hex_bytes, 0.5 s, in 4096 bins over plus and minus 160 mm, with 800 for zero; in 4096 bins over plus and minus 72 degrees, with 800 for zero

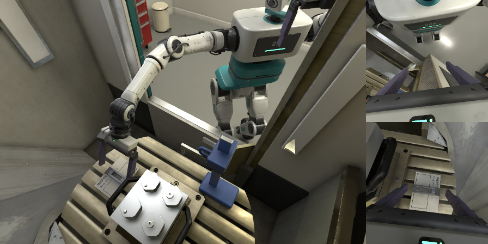R -272 681 286, -27 86 -43, -85 0 53, 128. L 407 378 644, 0 100 0, 98 0 18, 128. Camera 732, -2 80 60, 100 2 0

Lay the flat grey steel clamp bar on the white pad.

79C8572CF800800800008800800800800800800000
